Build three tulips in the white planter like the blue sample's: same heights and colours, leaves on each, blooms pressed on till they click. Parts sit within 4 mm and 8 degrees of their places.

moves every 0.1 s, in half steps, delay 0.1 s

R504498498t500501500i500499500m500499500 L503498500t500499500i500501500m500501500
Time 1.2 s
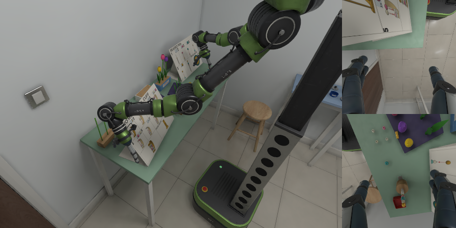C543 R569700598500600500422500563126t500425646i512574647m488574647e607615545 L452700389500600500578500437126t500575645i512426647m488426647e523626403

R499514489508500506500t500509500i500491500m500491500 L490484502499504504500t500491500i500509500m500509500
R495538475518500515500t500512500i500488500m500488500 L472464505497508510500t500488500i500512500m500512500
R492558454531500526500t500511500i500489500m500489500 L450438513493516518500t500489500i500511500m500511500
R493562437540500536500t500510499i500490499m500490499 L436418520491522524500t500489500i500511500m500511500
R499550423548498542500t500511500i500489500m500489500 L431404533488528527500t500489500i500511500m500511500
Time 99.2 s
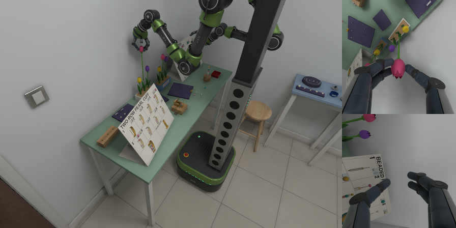C543 R546651619416518552485402509036t500473645i512526647m488526647e665622549 L455646558495597525401497489022t500520645i512482646m488481646e531643503

hold
L500500497
hold
hold
hold
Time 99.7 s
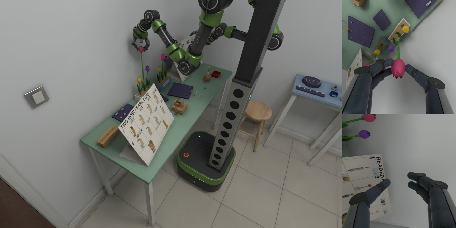C543 R546651619416518551485402509036t500473645i512526647m488526647e665622549 L455646558495597525401497489022t500520645i512482646m488481646e531643502

hold
L503516497496500498500
L503534497493500498500
L503550497
L503558497
L503556497
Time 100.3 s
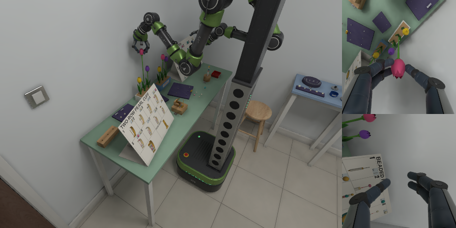C543 R546651619416518551485402509036t500473645i512526647m488526647e665622549 L455653557496597522401498490022t500520645i512482646m488481646e533643501

L503552497
L503544497
L501534499
L501520499
L503510500
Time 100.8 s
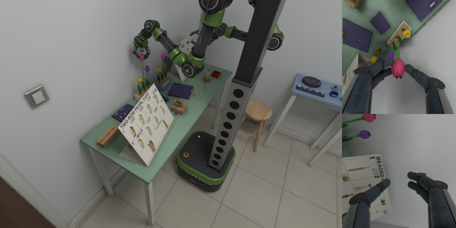C543 R546651619416518551485402509036t500473645i512526647m488526647e665622549 L455661557495597522401498490022t500520645i512482646m488481646e536644498

hold
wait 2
L500498500
L500498500503500500500
hold
hold
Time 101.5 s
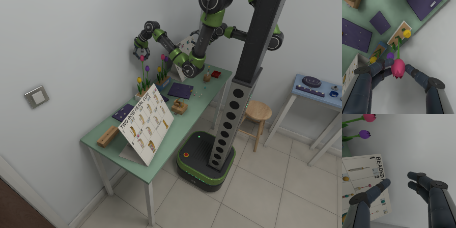C543 R546651619416518551485402509036t500473645i512526647m488526647e665622549 L455662558495597523401498489022t500520645i512482646m488481646e537644498

Lt500491497i500503499m500508498
hold
hold
hold
hold
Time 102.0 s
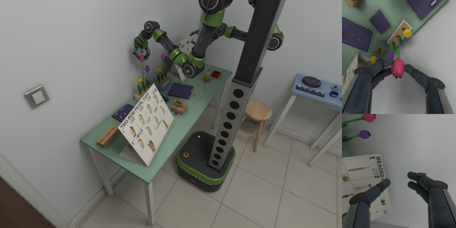C543 R546651619416518551485402509036t500473645i512526647m488526647e665622549 L455662558495597523401498489022t500520645i512481646m488480646e537644498

L501498499500500497500
hold
L500498500502500496500
hold
L501500499
hold
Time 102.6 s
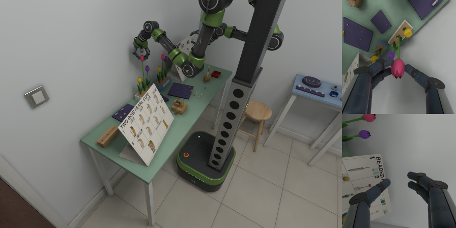C543 R546651619416518551485402509036t500473645i512526647m488526647e665622549 L455662558497597524401500489022t500520645i512481646m488480646e536644498

hold
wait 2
L501502499
L500506497
L500510497
L500512497
